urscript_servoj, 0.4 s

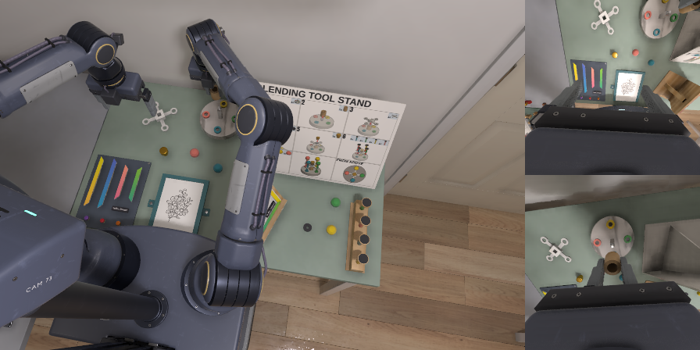R joints -9 59 26 58 -42 79 39, 592 -33 183, 0 0 -100, -2 -100 0, 28. L joints -23 18 0 95 -19 76 28, 425 133 311, 0 0 -100, 0 -100 0, 110. Torso joints 542. Base. Camera -9 -276 1105, 36 6 -93, 17 -99 0
servoj([-0.1486, 1.0379, 0.4545, 1.0190, -0.7250, 1.3709, 0.6764]) # right
rq_move(190) # right
servoj([-0.3937, 0.3100, -0.0077, 1.6499, -0.3316, 1.3312, 0.4898]) # left
rq_move(0) # left
set_torso([0.542])
set_base([0.000, 0.000, 0.0000])

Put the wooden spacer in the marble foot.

servoj([-0.1439, 1.0493, 0.4491, 1.0246, -0.7280, 1.3526, 0.6775]) # right
rq_move(204) # right
servoj([-0.3934, 0.3106, -0.0078, 1.6491, -0.3314, 1.3314, 0.4894]) # left
set_base([0.000, 0.000, -0.0001])
